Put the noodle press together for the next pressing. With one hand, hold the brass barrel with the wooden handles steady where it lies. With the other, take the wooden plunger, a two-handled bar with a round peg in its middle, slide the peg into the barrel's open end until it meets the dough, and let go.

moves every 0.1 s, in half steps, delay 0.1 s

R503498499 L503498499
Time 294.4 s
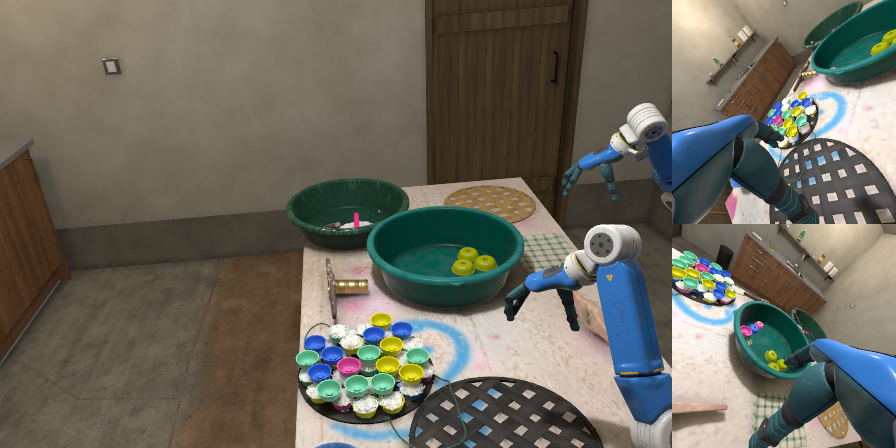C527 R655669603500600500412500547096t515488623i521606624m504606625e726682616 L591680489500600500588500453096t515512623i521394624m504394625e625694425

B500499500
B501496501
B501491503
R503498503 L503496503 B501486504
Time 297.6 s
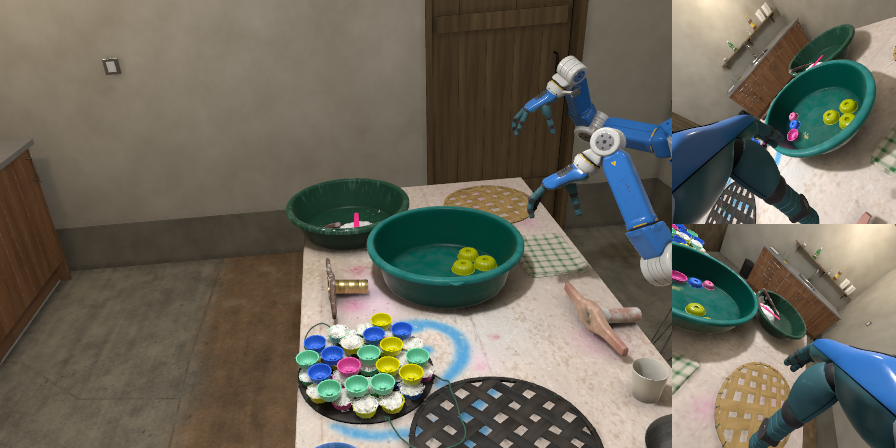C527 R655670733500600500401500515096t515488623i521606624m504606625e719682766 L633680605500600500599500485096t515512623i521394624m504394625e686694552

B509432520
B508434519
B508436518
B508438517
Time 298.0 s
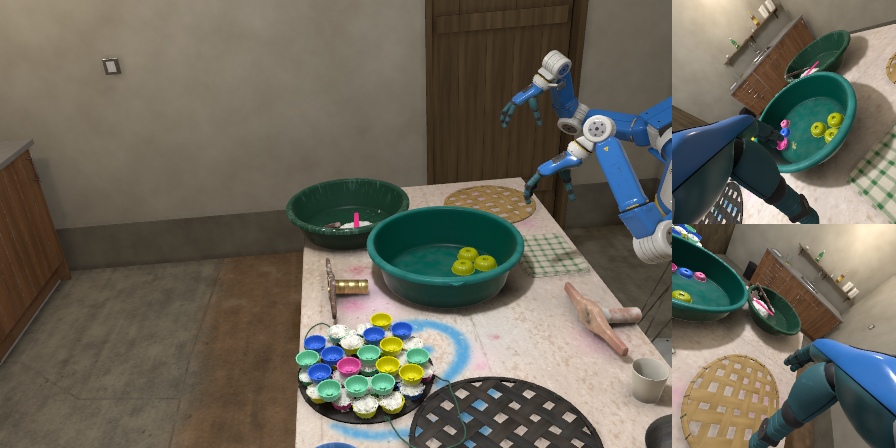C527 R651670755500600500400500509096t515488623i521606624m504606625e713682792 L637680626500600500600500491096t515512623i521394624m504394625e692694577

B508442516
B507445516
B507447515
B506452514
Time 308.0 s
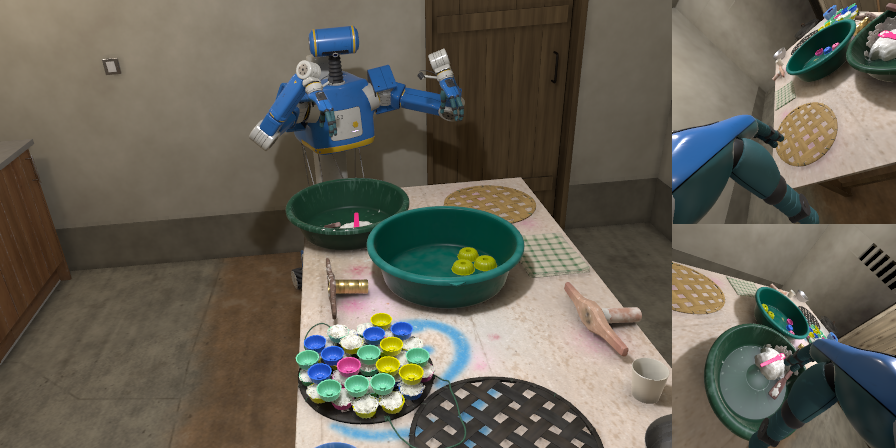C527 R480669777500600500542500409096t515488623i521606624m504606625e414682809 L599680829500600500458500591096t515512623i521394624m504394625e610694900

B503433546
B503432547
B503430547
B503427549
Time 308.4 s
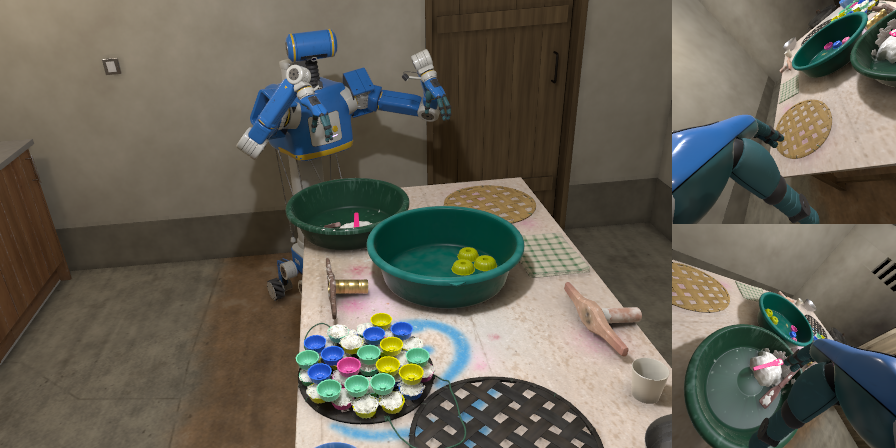C527 R475669764500600500555500416096t515488623i521606624m504606625e406682786 L586680833500600500445500584096t515512623i521394624m504394625e586694905

B503427550
B503426551
B504426550
B504426551
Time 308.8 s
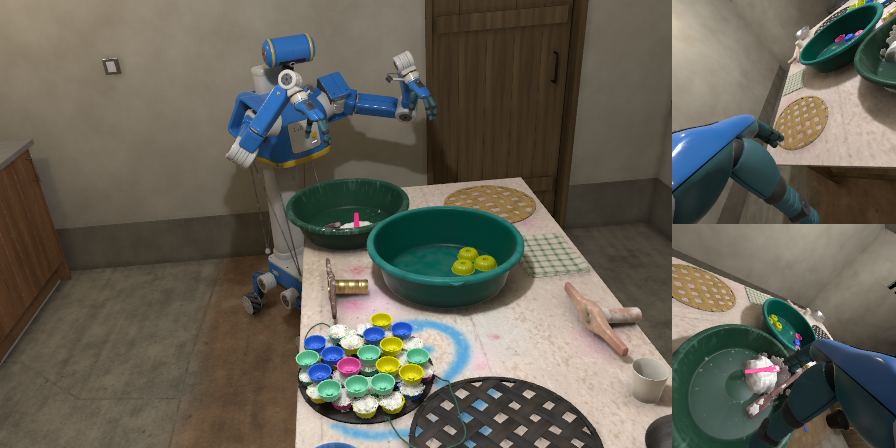C527 R472669749500600500567500426096t515488623i521606624m504606625e400682761 L570680835500600500433500574096t515512623i521394624m504394625e560694906

B504425551
B503425550
B503424551
B504426551
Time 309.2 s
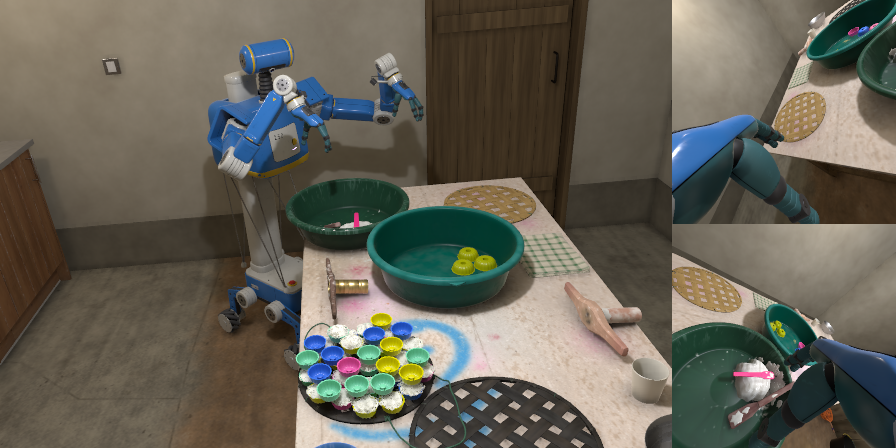C527 R472669736500600500577500436096t515488623i521606624m504606625e399682741 L557680834500600500423500564096t515512623i521394624m504394625e540694904

B504427550
B503427550
B503427550
B503429548
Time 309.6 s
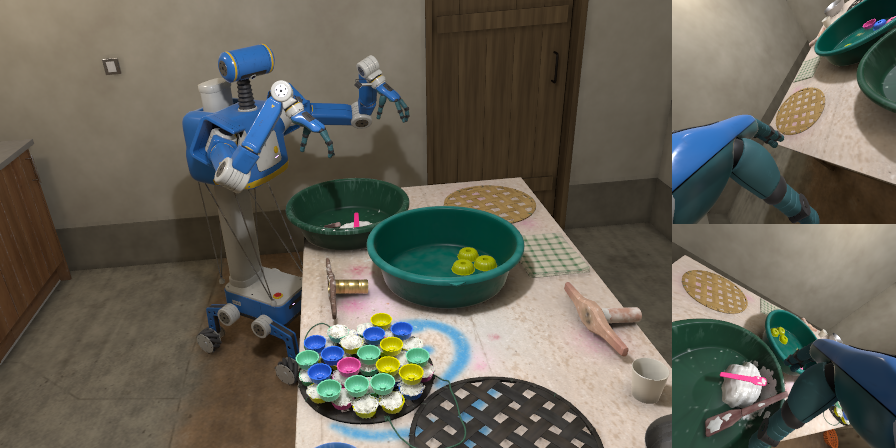C527 R473670721500600500586500448096t515488623i521606624m504606625e401682714 L542680832500600500414500551096t515512623i521394624m504394625e514694898

B503429548
B503430548
B503433546
B503434545
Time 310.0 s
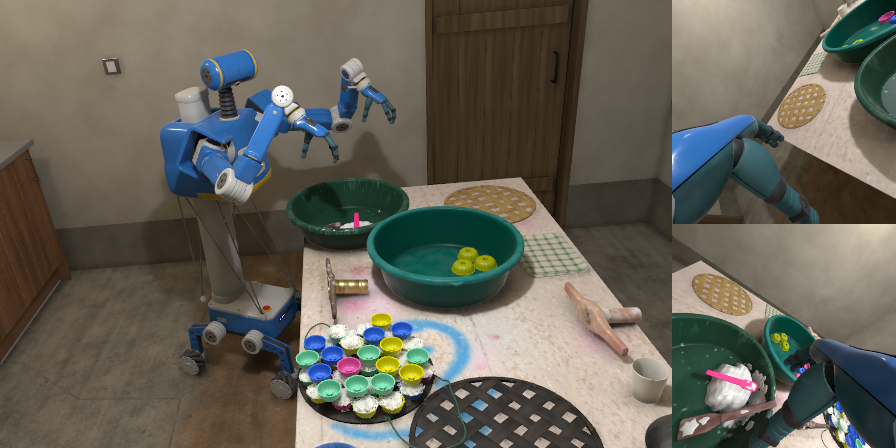C527 R476669708500600500592500462096t515488623i521606624m504606625e406682690 L529680827500600500408500538096t515512623i521394624m504394625e491694889

B503436543
B502439541
B502440541
B502443539
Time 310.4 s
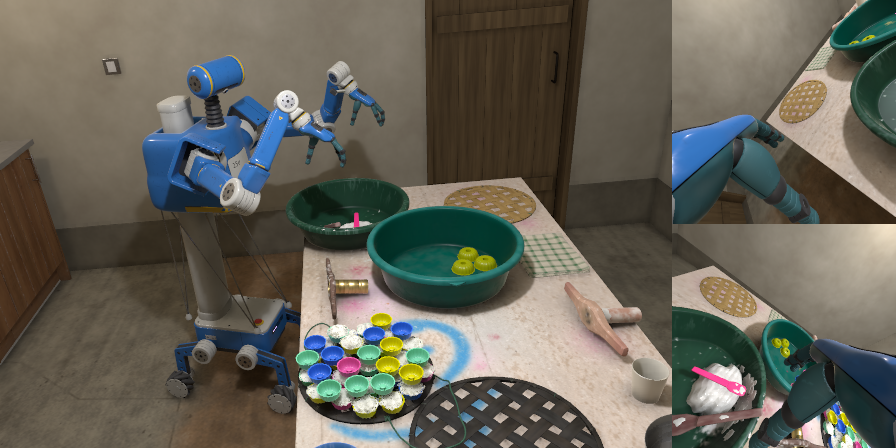C527 R481670696500600500597500474096t515488623i521606624m504606625e414682669 L517680821500600500403500526096t515512623i521394624m504394625e472694877

B502446537
B502448535
B502451533
B501454531
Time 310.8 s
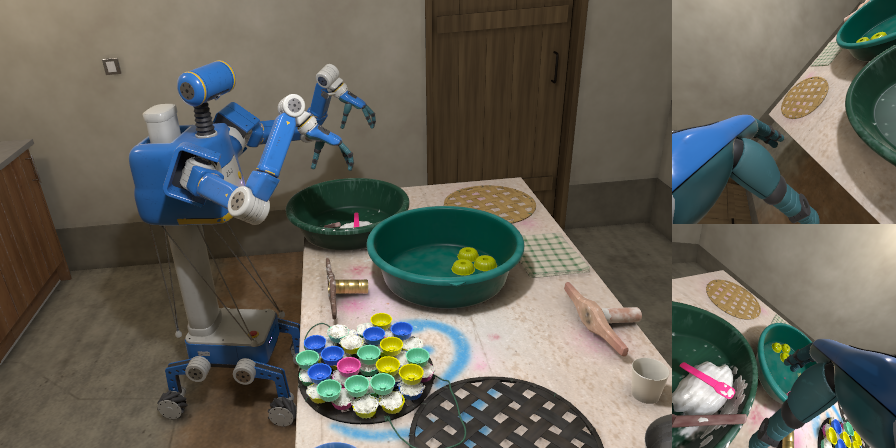C527 R487670686500600500599500485096t515488623i521606624m504606625e423682652 L508680815500600500401500515096t515512623i521394624m504394625e456694865

B501457529
B501460528
B501463526
B501467523
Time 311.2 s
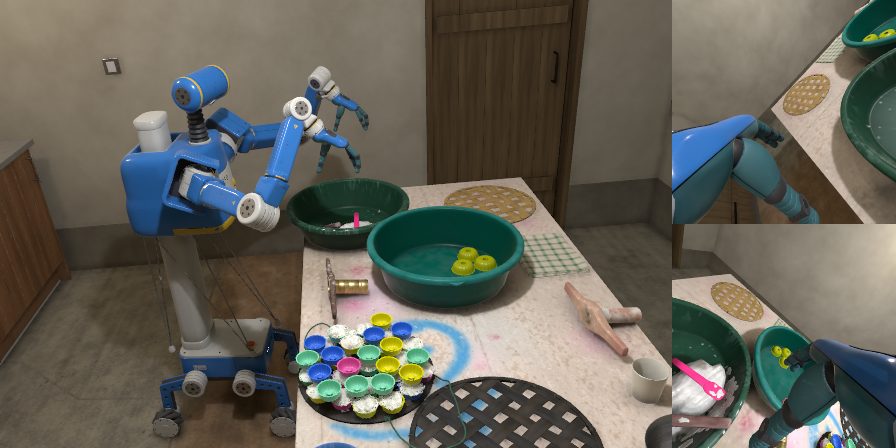C527 R492670679500600500600500495096t515488623i521606624m504606625e433682636 L501680808500600500400500505096t515512623i521394624m504394625e443694852

B501470520
B500473518
B500477516
B500480513
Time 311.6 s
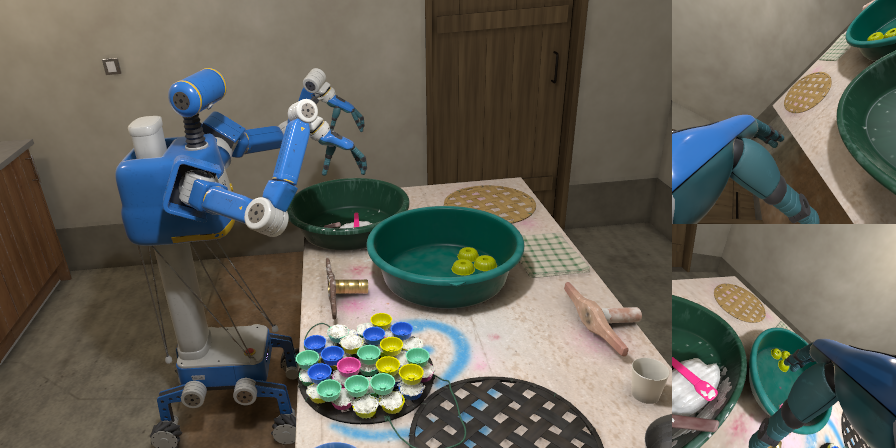C527 R496670674500600500600500501096t515488623i521606624m504606625e439682629 L497680805500600500400500499096t515512623i521394624m504394625e437694845

B500484511
B500488509
B500492506
B500495503
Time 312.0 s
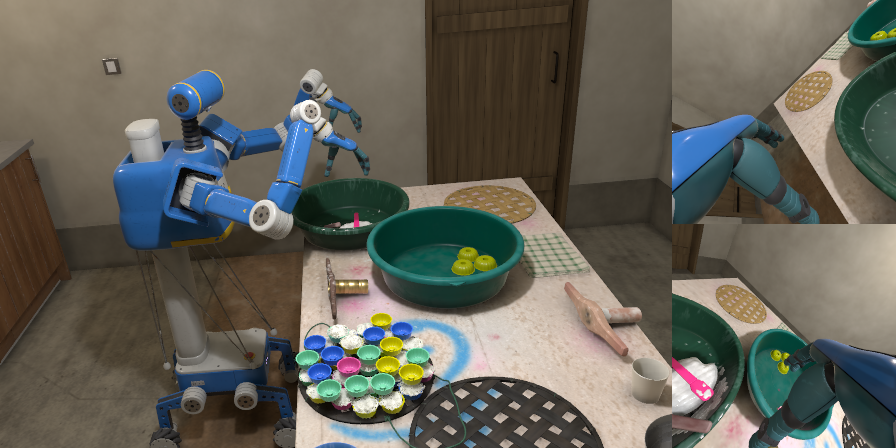C527 R498670673500600500600500503096t515488623i521606624m504606625e442682626 L495680803500600500400500496096t515512623i521394624m504394625e434694841

hold
hold
hold
B500499501
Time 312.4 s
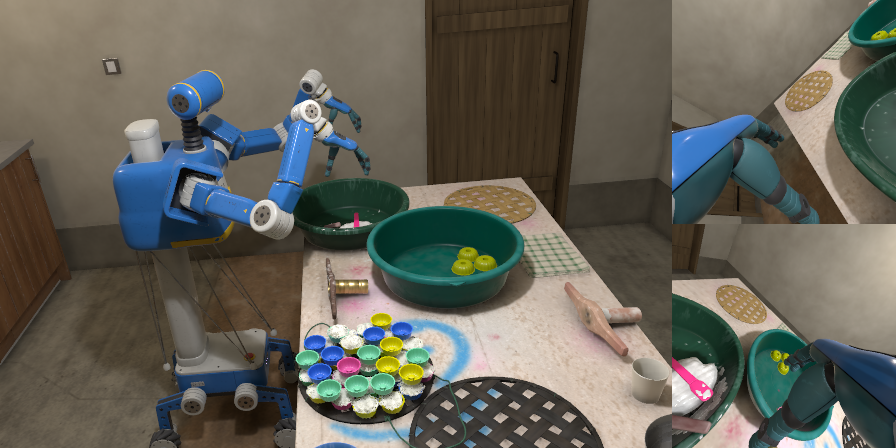C527 R498669673500600500600500504096t515488623i521606624m504606625e443682625 L495680803500600500400500496096t515512623i521394624m504394625e433694841

B499495504
B498489509
B496482515
B495476520
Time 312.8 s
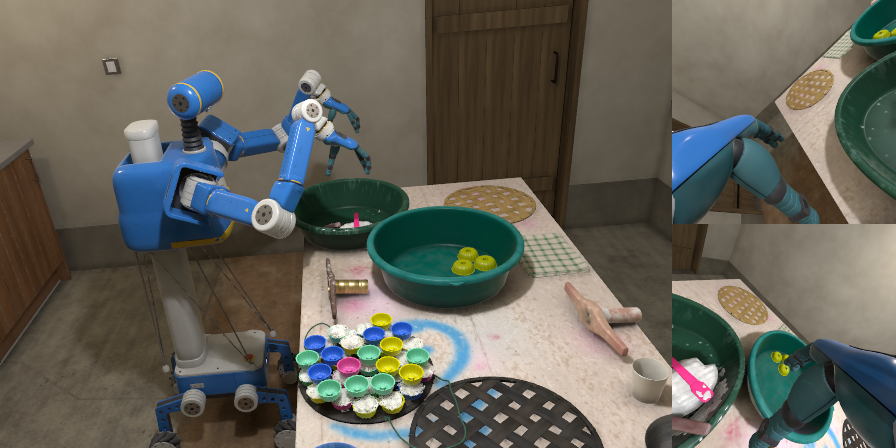C527 R499669674500600499600500506096t515488623i521606624m504606625e445682623 L493681803500600499400500494096t515512623i521394624m504394625e430694838

B494470525
B493464530
B492458535
B492453540
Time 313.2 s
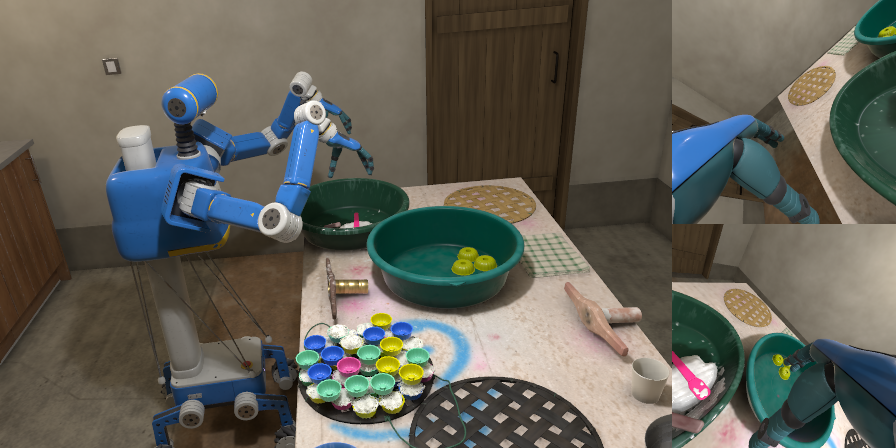C527 R501669670500600500599500515096t515488623i521606624m504606625e451682615 L483680799500600500401500485096t515512623i521394624m504394625e418694829

B491448544
B490444548
B490441550
B490437553
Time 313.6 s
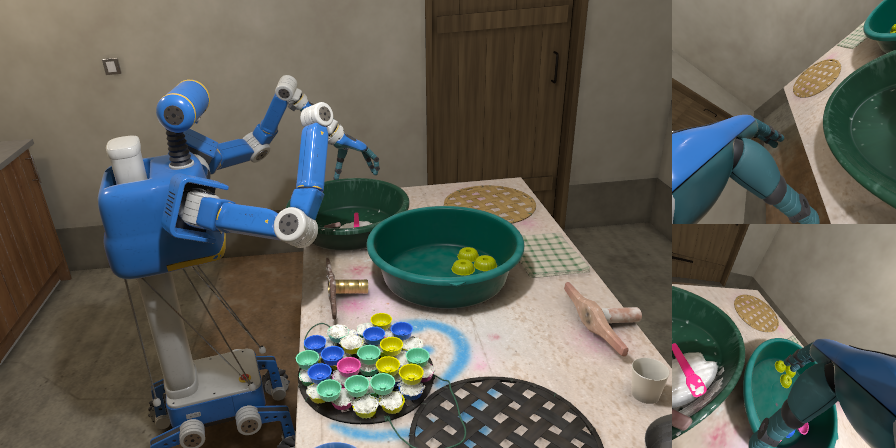C527 R505669667500600500596500527096t515488623i521606624m504606625e461682608 L471680793500600500404500472096t515512623i521394624m504394625e405694817

B489434556
B488432557
B488430559
B489429560
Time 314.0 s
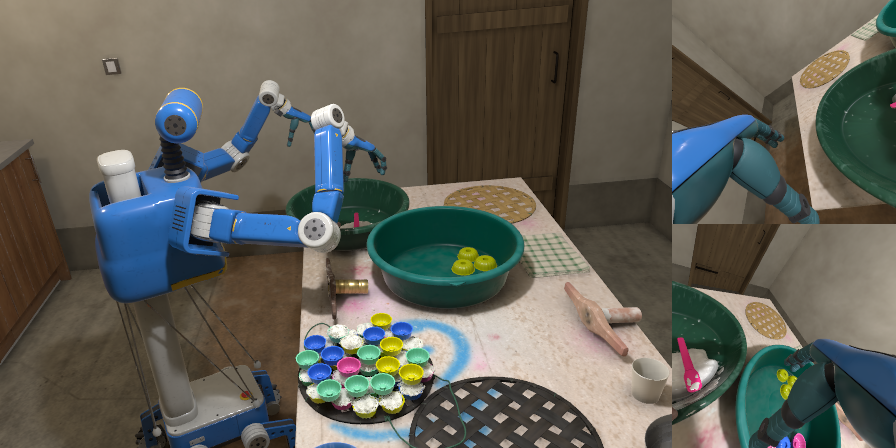C527 R511669664500600500590500544096t515488623i521606624m504606625e477682599 L456680782500600500410500456096t515512623i521394624m504394625e387694795

B489429559
B488429560
B489432558
B489432558
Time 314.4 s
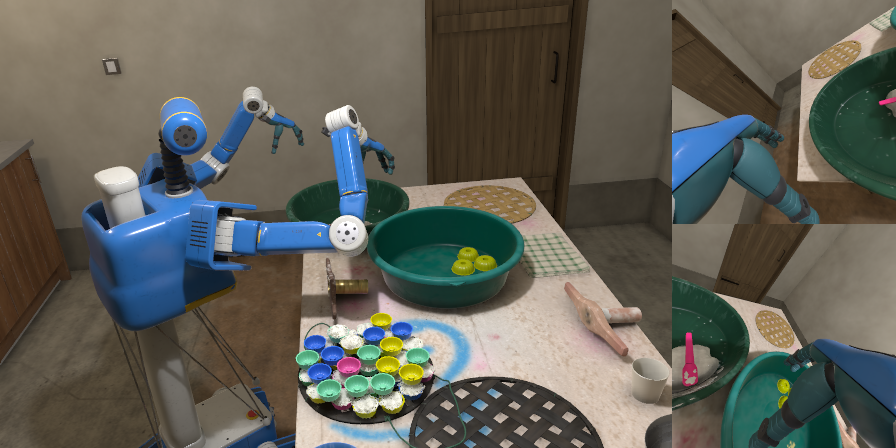C527 R518670662500600500580500559096t515488623i521606624m504606625e497682592 L442680768500600500420500441096t515512623i521394624m504394625e371694768

B489434556
B489436554
B490440550
B490443548
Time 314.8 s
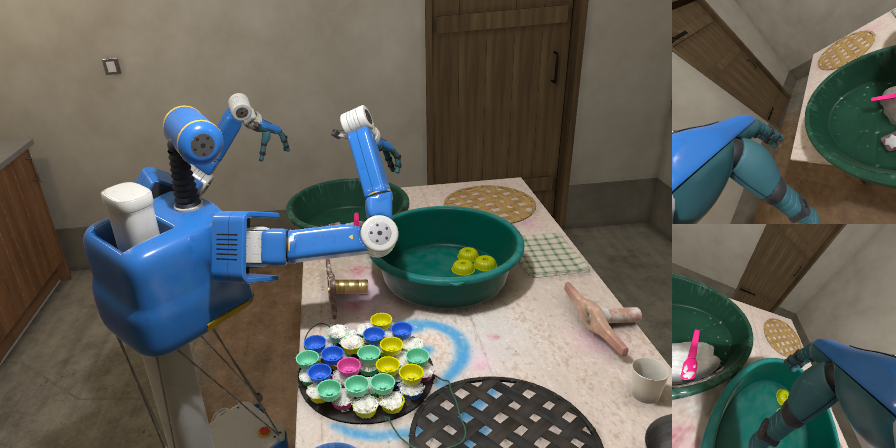C527 R524669661500600500569500572096t515488623i521606624m504606625e515682589 L432680753500600500431500428096t515512623i521394624m504394625e362694741

B491449543
B492454539
B492458536
B493464531
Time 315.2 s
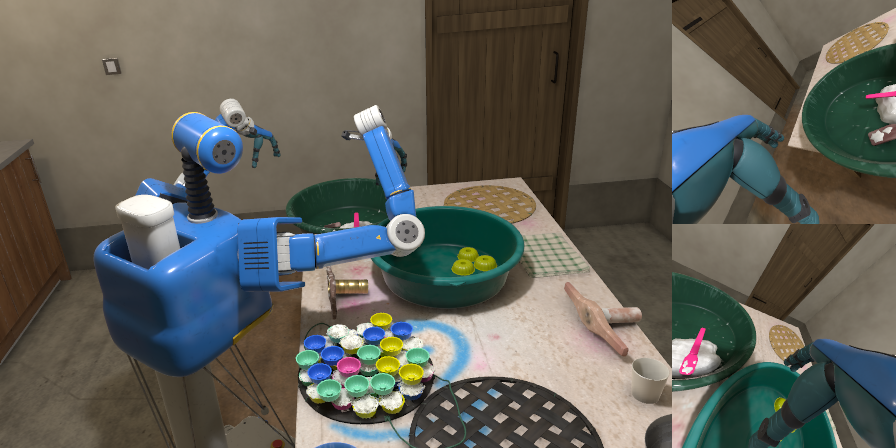C527 R530670661500600500558500581096t515488623i521606624m504606625e534682589 L426680739500600500442500419096t515512623i521394624m504394625e357694713

B494469526
B496475520
B497482515
B498489510
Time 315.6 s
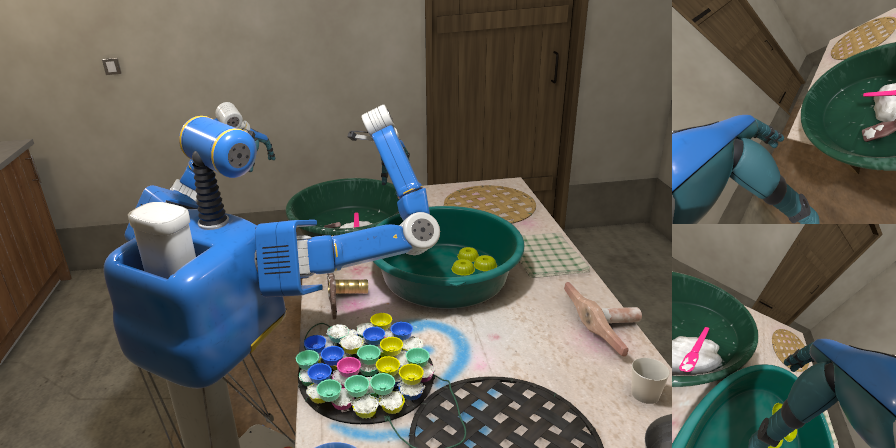C527 R533670661500600500553500585096t515488623i521606624m504606625e540682589 L424680732500600500447500415096t515512623i521394624m504394625e357694704

B498495505
hold
hold
hold
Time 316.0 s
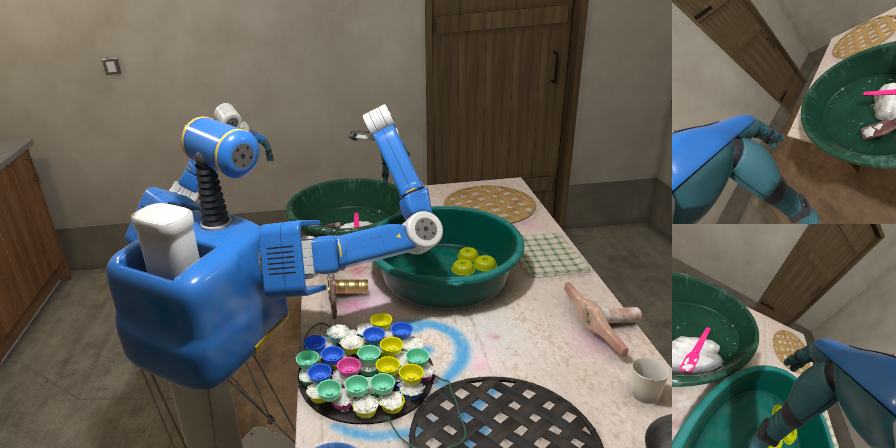C527 R532669662500600500552500585096t515488623i521606624m504606625e542682590 L423680731500600500448500414096t515512623i521394624m504394625e357694701

hold
hold
hold
hold
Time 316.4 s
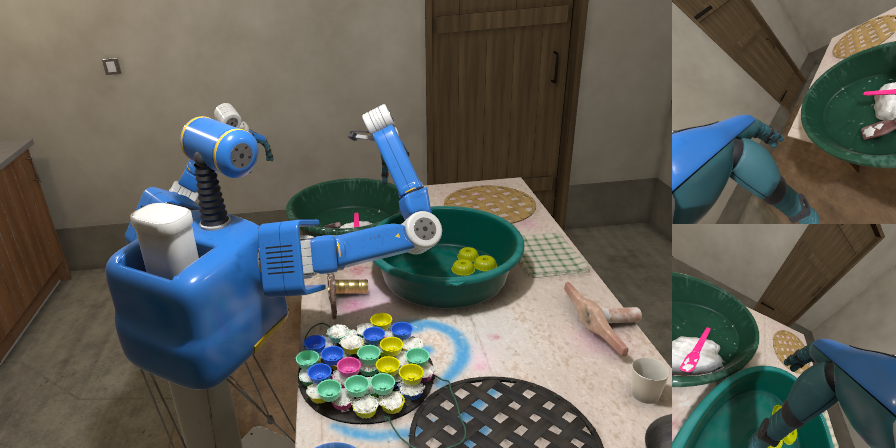C527 R533670662500600500552500585096t515488623i521606624m504606625e542682589 L423680731500600500448500415096t515512623i521394624m504394625e357694701

hold
R516500484500502500500t500503501i500497501m500496500e509496471
R536504465500506500500t500512501i500488501m500488500e516486438
R555508446501510498500m500488500e519480407 Le498496499
R567510433503512499500t500512500i500488500m500488500e514466383
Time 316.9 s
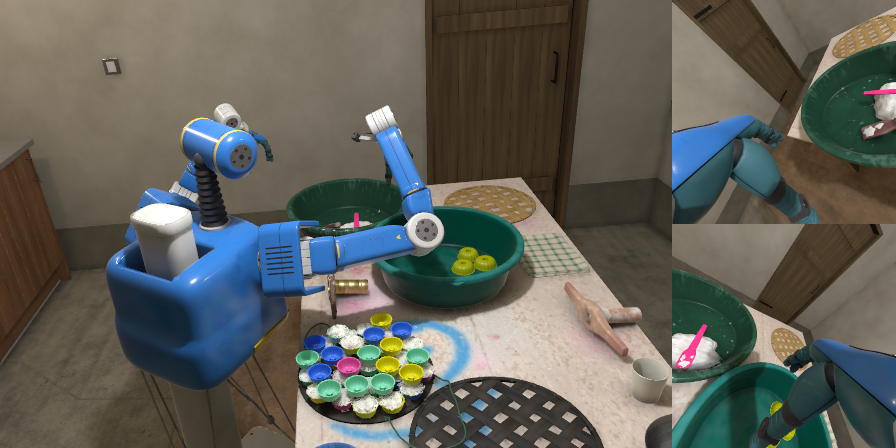C527 R536670659500600500554500584094t515492624i521601626m504602625e544681583 L422680732500600500448500415096t515512623i521394624m504394625e357694701

R574514427503514499500t500511500i500490500m500488500e505464373
R576512427503516499500t500505500i500499500m500497500e495472389
R575514429501516498500t500511500i500494500m500497500
R577512430501516498500t500505500i500496500m500495500
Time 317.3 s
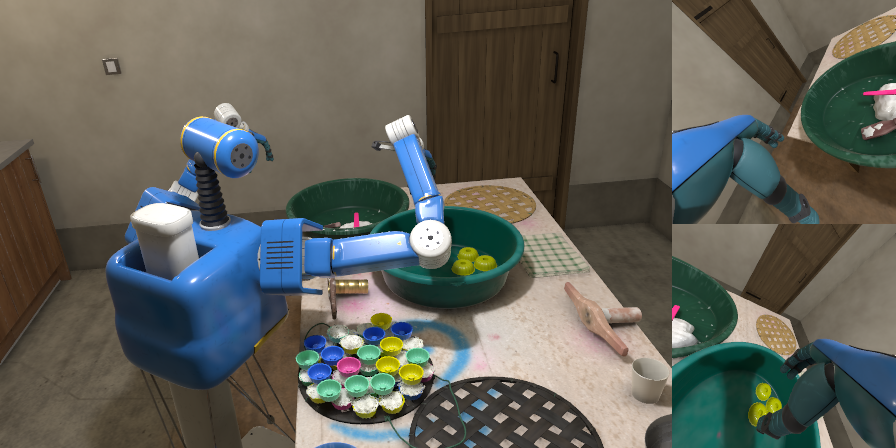C527 R554674642501600501563498577067t515506624i521589626m504588625e544674553 L423680731500600500448500415096t515512623i521394624m504394625e357694701

R577512430501518498500i500496500m500495500
R575512429501520498500i500500499m500499500
R573512429501520498500t501513499i500492500m500497500
R575512429501522496500t499500500i500498500m500498500e486510458
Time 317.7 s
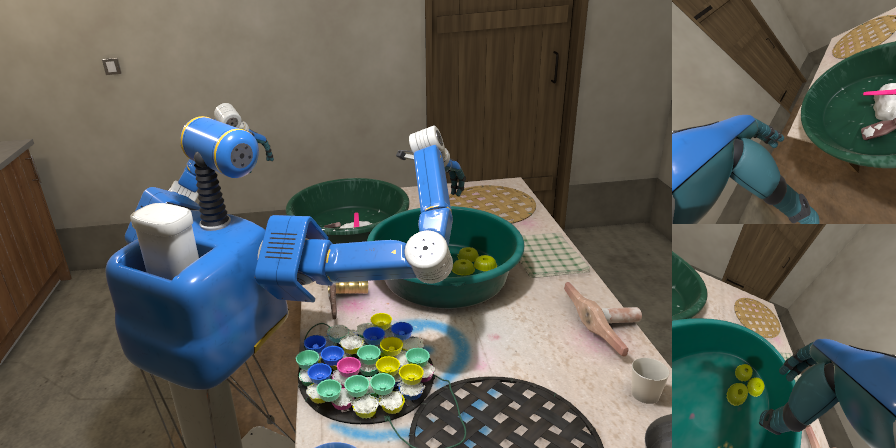C527 R569677629502600501572497569058t515511624i521584625m504584625e541672540 L423680731500600500448500415096t515512623i521394624m504394625e357694701

R575514429501522496500t500507499i500494500m500495499e491524470
R575516429501522498500t500494500i500502500m500499500e493526477
R573514429501522498500m500501500
R573512429499522497500
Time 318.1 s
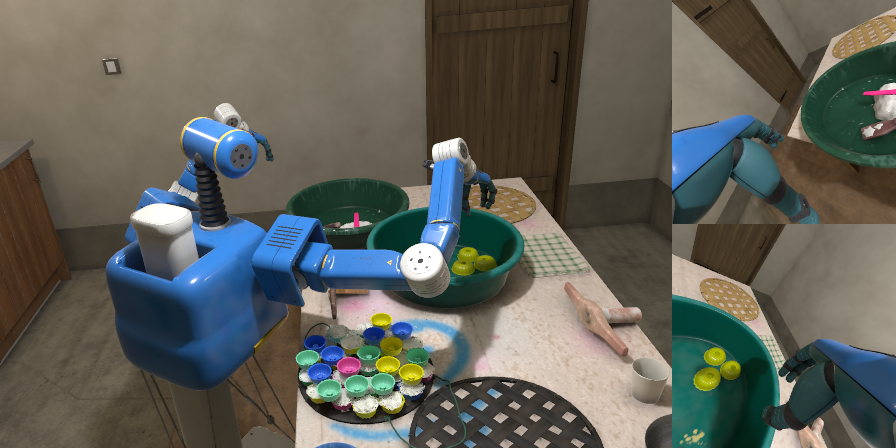C527 R588681612504600502583495555050t515515624i521580625m504581625e538677531 L423680731500600500448500415096t515512623i521394624m504394625e357694701

R576512427499522497500t500497500m500501500
R572512431501520496500
R572514431501520496500
R574514431499520496500
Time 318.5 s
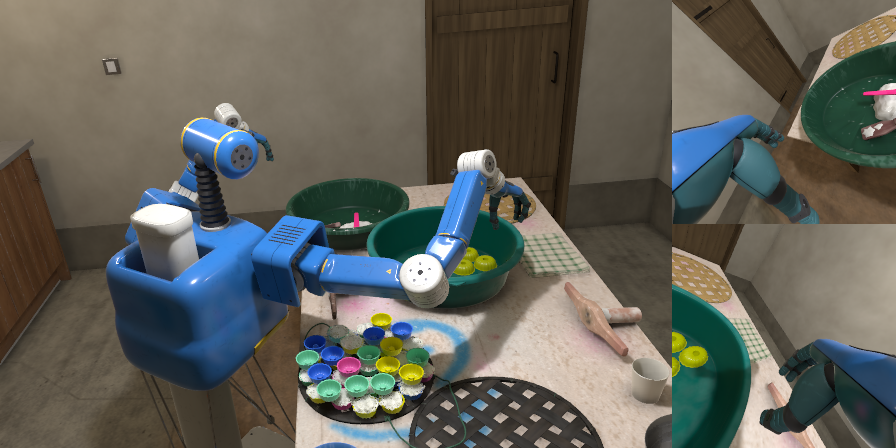C527 R603684598506600502590494543055t515512624i521582625m504582625e537680529 L423680731500600500448500415096t515512623i521394624m504394625e357694701

R574516431499520497500
R572522431501520498500
R569528434501518496500e500502500
R569536436501518496500e503502505
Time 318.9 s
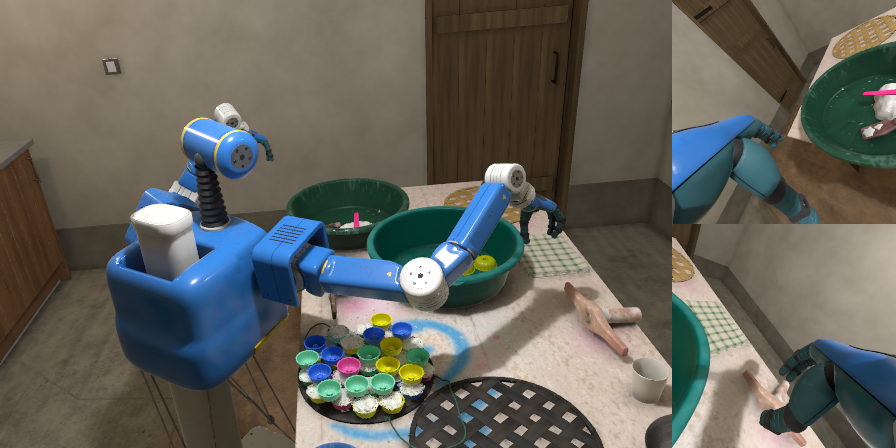C527 R620688583507600502595493529055t515511624i521582625m504582625e537682529 L423680731500600500448500415096t515512623i521394624m504394625e357694701

R564546438499516496500e505508506
R560556444499514496500
R556564449501512498500
R551570453501512498500
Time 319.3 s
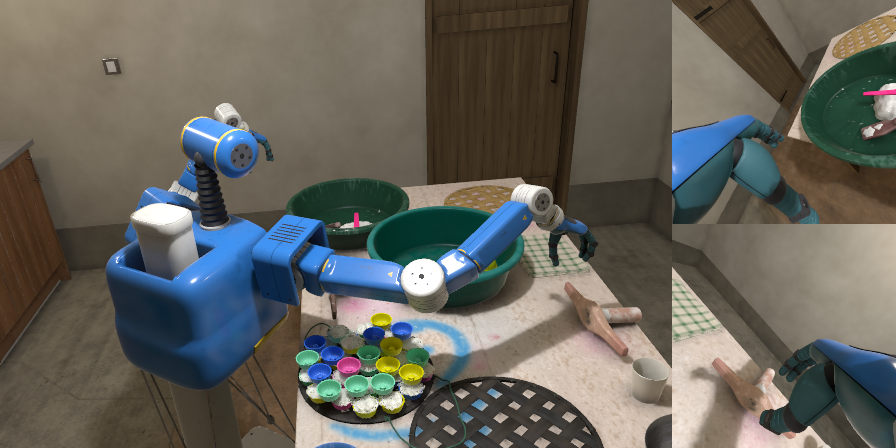C527 R637701568509600501598491516056t515511624i521582625m504582625e538685531 L423680731500600500448500415096t515512623i521394624m504394625e357694701

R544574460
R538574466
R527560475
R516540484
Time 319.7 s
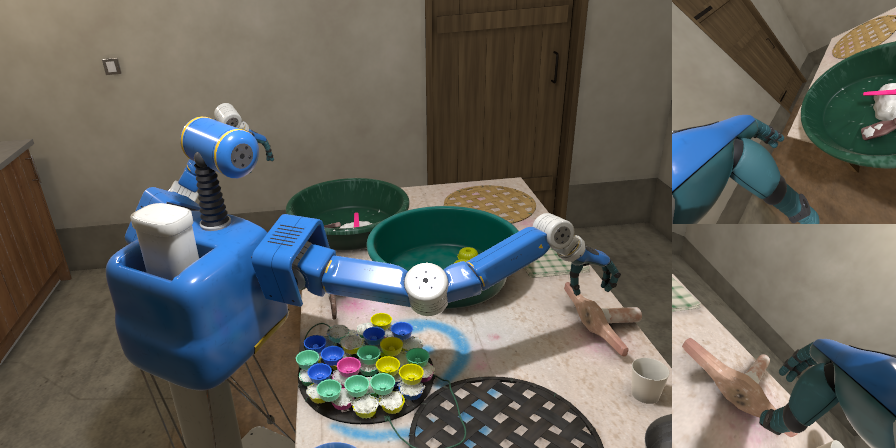C527 R646715560509600501599491512056t515511624i521582625m504582625e540689534 L423680731500600500448500415096t515512623i521394624m504394625e357694701

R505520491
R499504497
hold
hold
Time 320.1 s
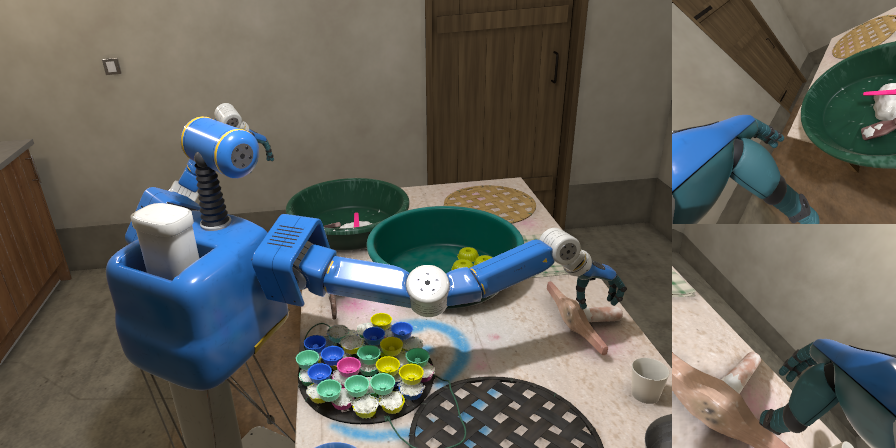C527 R648722558510600501599490512056t515511624i521582625m504582625e540691536 L423680731500600500448500415096t515512623i521394624m504394625e357694701

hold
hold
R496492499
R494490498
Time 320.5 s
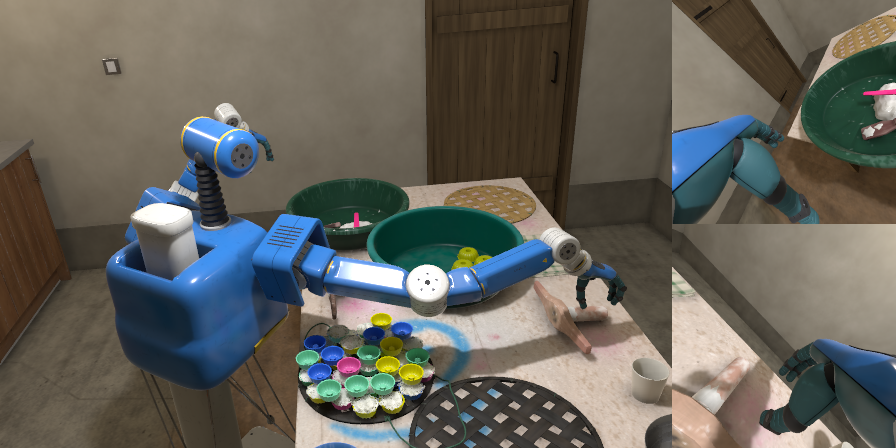C527 R648722558510600501599490512056t515511624i521582625m504582625e540691536 L423680731500600500448500414096t515512623i521394624m504394625e357694701

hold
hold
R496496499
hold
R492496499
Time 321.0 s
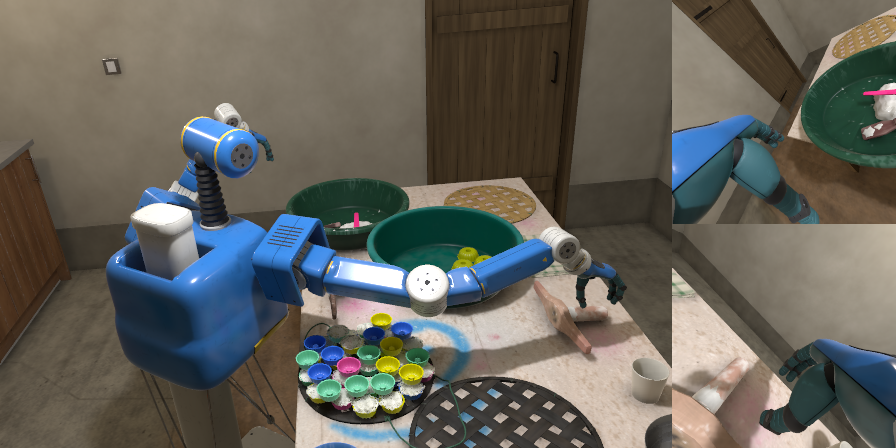C527 R648721558510600501599490512056t515511624i521582625m504582625e540691536 L423680731500600500448500415096t515512623i521394624m504394625e357694701

R475496505499500504500
R457496511499498508500
R443496513499498510500
R439502512498498512500
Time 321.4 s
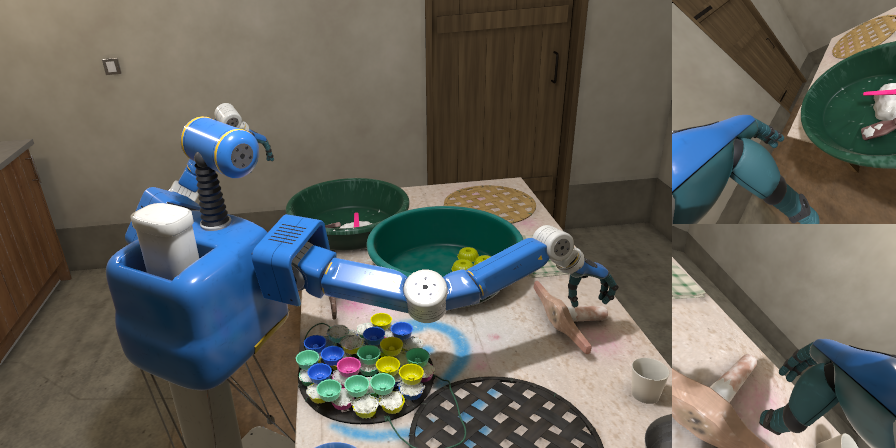C527 R640721560505600500599495513056t515511624i521582625m504582625e537692529 L423680731500600500448500415096t515512623i521394624m504394625e357694701

R450520511
R466540508500500506500
R484554505
R496556501
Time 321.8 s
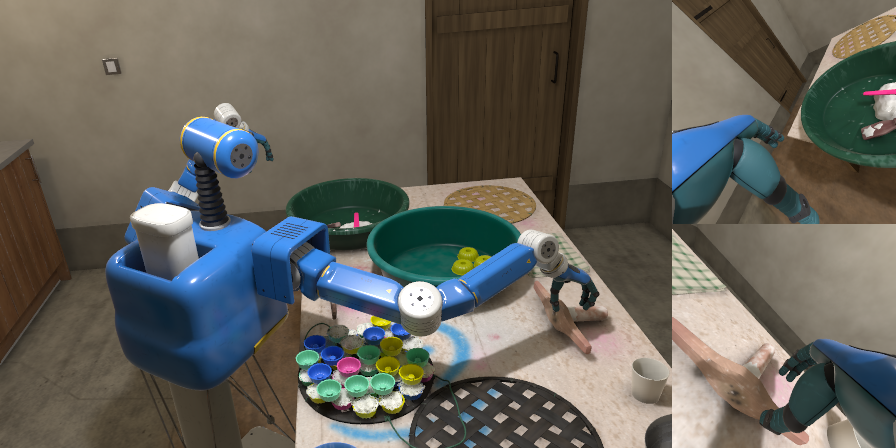C527 R633727562501600500599499513056t515511624i521582625m504582625e534695525 L423680731500600500448500414096t515512623i521394624m504394625e357694701

R498552499
R496540499
R496518499
R496504499
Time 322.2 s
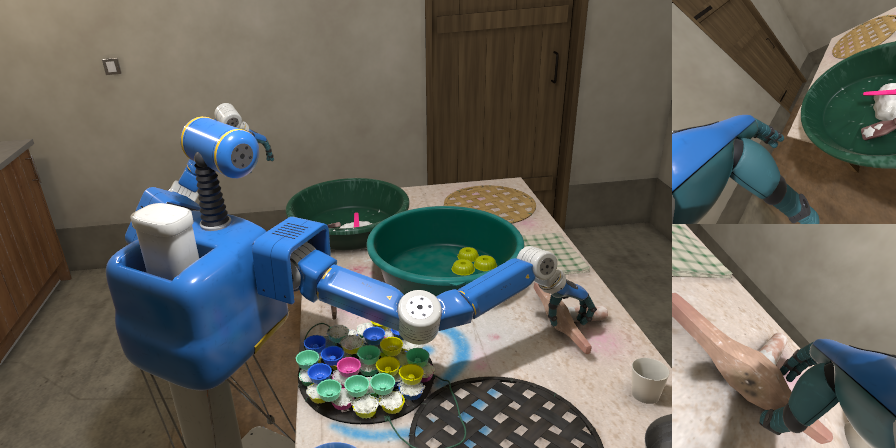C527 R633738562500600500599500513056t515511624i521582625m504582625e533701525 L423680731500600500448500415096t515512623i521394624m504394625e357694701

hold
hold
R498494499t500506500i500495500m500495500
R498492499
Ri500495500m500495500
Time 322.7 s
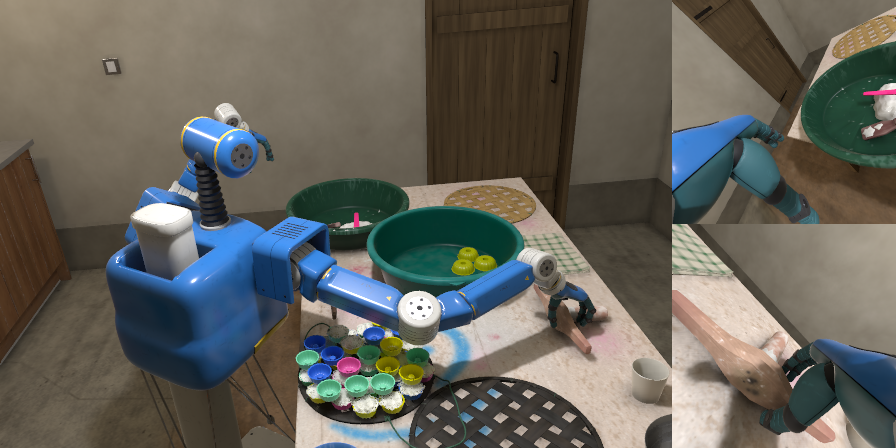C527 R633739562500600500599500513054t515512624i521581626m504581625e533701525 L423680731500600500448500415096t515512623i521394624m504394625e357694701

Rt500504500i500495500m500495500
Rt500504500i500495500m500495500
Ri500495500m500495500
Rt500504500i500495500m500495500
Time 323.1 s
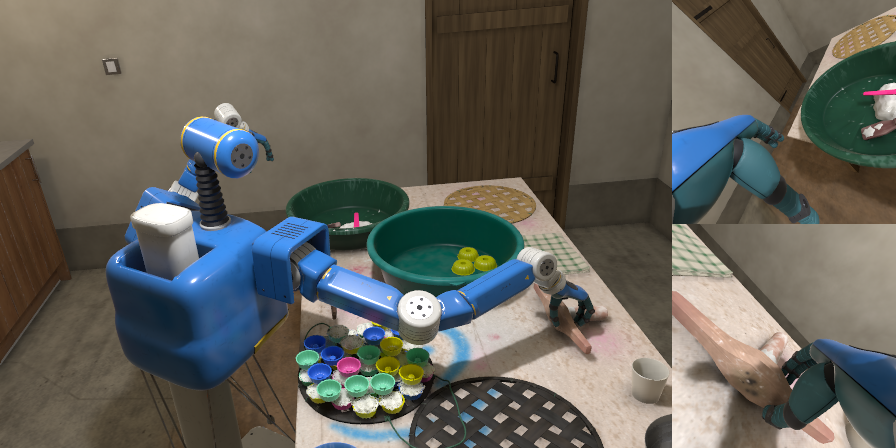C527 R633738562500600500599500513039t515519624i521573626m504574625e533701525 L423680731500600500448500415096t515512623i521394624m504394625e357694701

Rt500504500i500494500m500495500
Ri500494500m500495500
Rt500504500i500494500m500495500
Rt499504500i500494500m500495500
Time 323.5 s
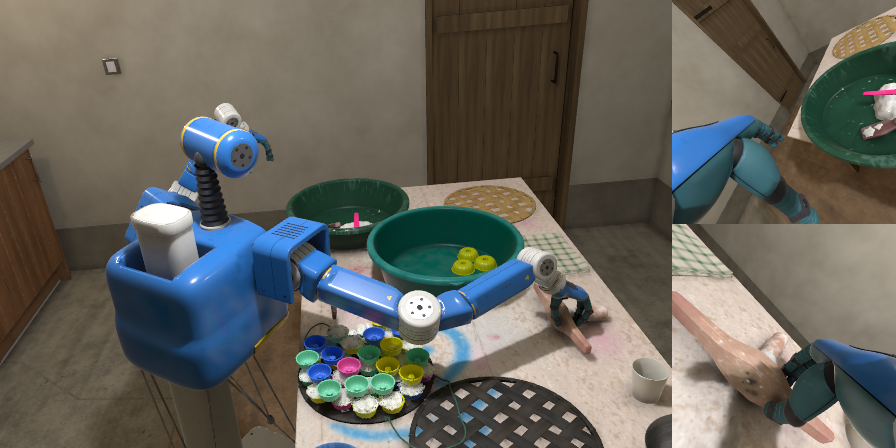C527 R633738562500600500599500513030t516523624i521567626m504568625e533701525 L423680731500600500448500415096t515512623i521394624m504394625e357694701

Rt499501500i500494500m500495500
Rt500499500i500494500m500495500
Rt500498500i500494500m500495500
Ri500494500m500495500
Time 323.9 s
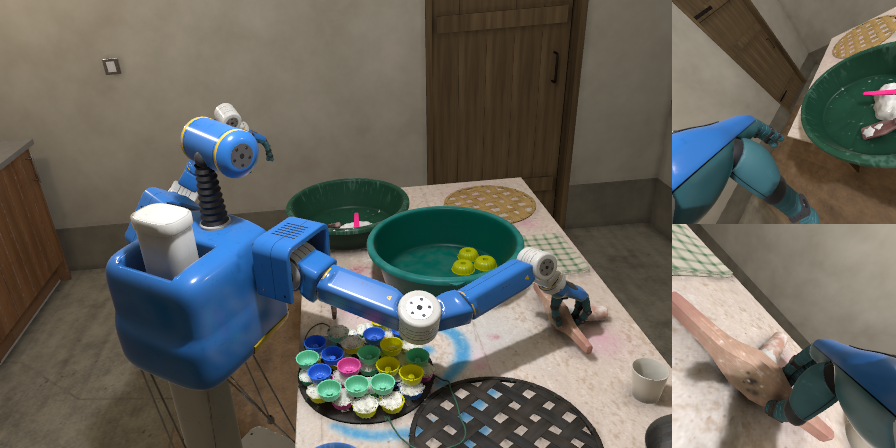C527 R633738562500600500599500513022t515524624i521560626m504562625e533701525 L423680731500600500448500415096t515512623i521394624m504394625e357694701

Ri500499499m500495500
Rm500495500
Rm500495500
Rt501509499i500495499m500498499
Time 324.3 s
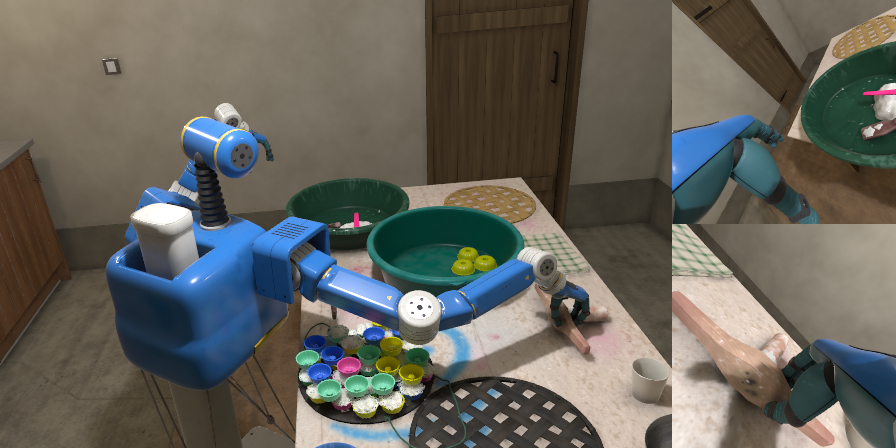C527 R633738562500600500599500513020t515522625i521558625m504557626e533701525 L423680731500600500448500415096t515512623i521394624m504394625e357694701

Rt502522495i499487496m500495497
Rt503534489i499480492m500491495
Rt503536486i498478490m501489494
Rt503536486i496476489m501487493
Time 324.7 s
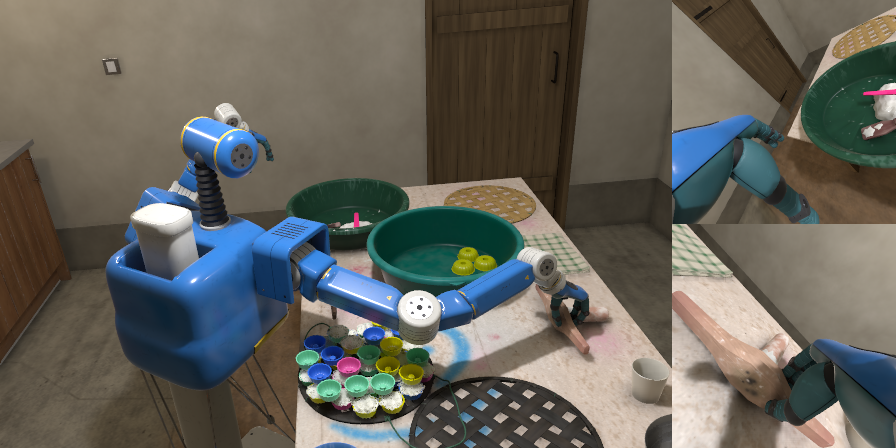C527 R633738562500600500599500513016t516525625i526555625m504556626e533701525 L423680731500600500448500415096t515512623i521394624m504394625e357694701

Rt504537485i493479490m501486493
Rt506536486i495478489m500485493
hold
hold
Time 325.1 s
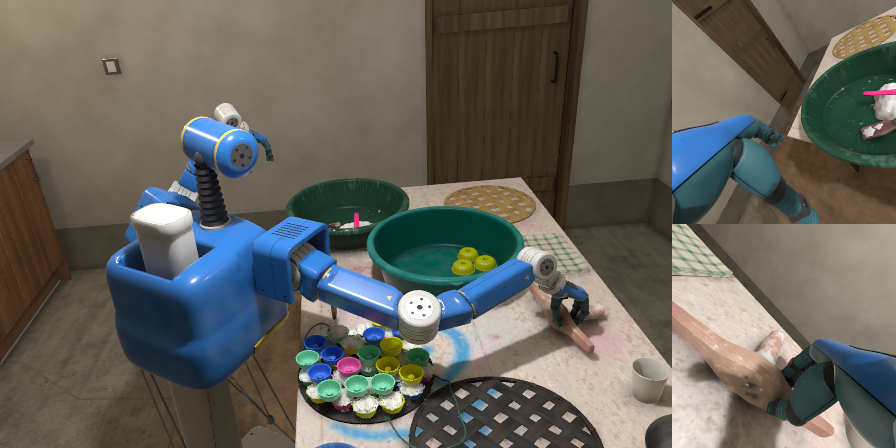C527 R633738562500600500599500513015t513525624i521555625m504557626e533701525 L423680731500600500448500415096t515512623i521394624m504394625e357694701

Rt509536486
hold
Rt509536486
hold
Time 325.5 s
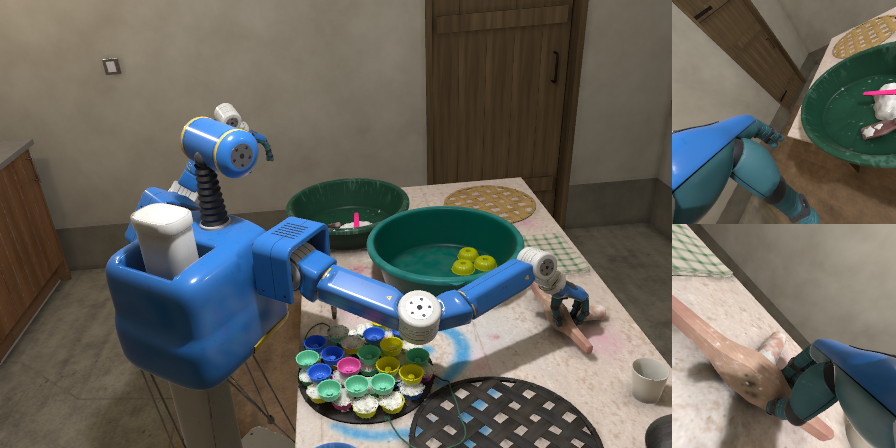C527 R633738562500600500599500514015t515525625i522555626m504556626e533701525 L423680731500600500448500415096t515512623i521394624m504394625e357694701

Rm501487493
Rt505536486
hold
hold
hold
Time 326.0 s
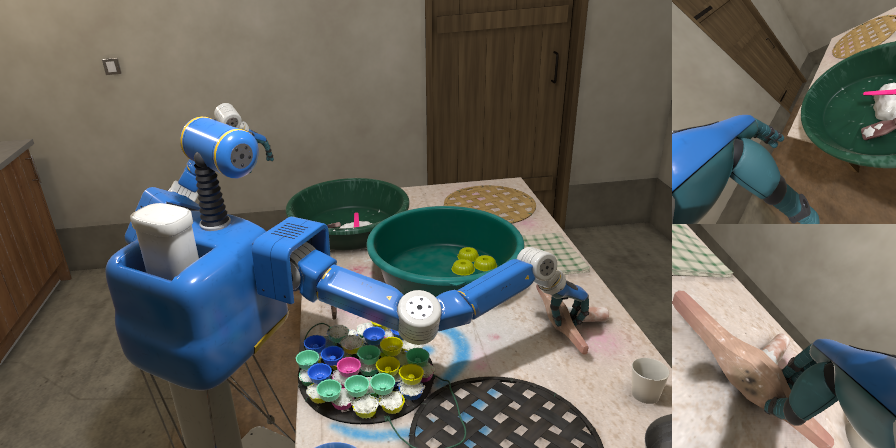C527 R633738562500600500599500514015t516525625i522555626m504555625e533701525 L423680731500600500448500415096t515512623i521394624m504394625e357694701

R497474501
R495446503
R492416504e508456496
R490394505
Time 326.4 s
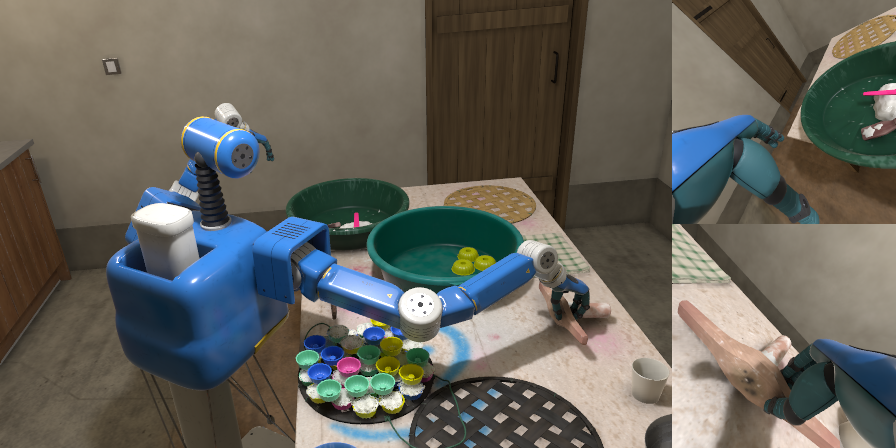C527 R633732562500600500599500513015t517525625i522555626m505554625e534699525 L423680731500600500448500415096t515512623i521394624m504394625e357694701

R487386508
R484386512
R474394521
R462402532
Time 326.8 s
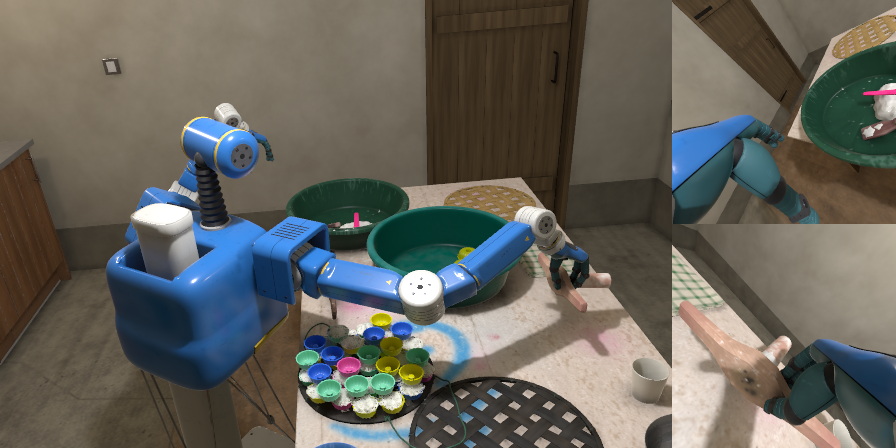C527 R630709565500600500599500513015t517525625i522555626m505554625e535688525 L423680731500600500448500415096t515512623i521394624m504394625e357694701

R447420548
R433440560502498501500
R424464568502496501500
R421482571502494501500e497502495
